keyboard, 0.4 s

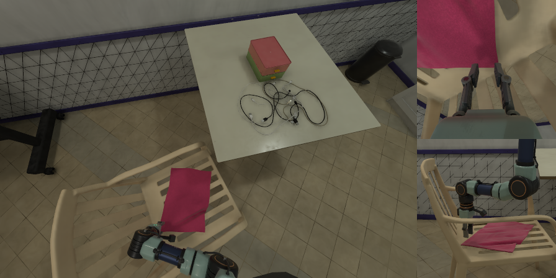R -252 855 -173, 0 100 0, -12 0 -99, 33. Base. Camera 1345, 0 93 36, 100 0 0

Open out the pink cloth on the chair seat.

> a2 f30 s1
